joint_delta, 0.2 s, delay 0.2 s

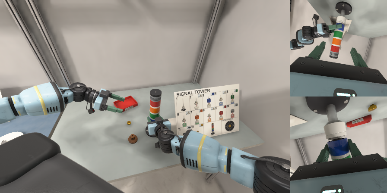R joints 85 -2 -107 72 -9 -41 99, 572 182 114, 76 56 -34, -60 80 0, 55. L joints 65 79 -63 98 -31 44 98, 490 338 226, 41 -82 -40, 89 45 0, 80. Torso joints 485. Base. Head 25 37. Camera 135 37 621, 72 34 -61, 42 -91 0

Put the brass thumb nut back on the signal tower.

R488496502486486506504490 L561469455488327518638470 B500500500 E499500
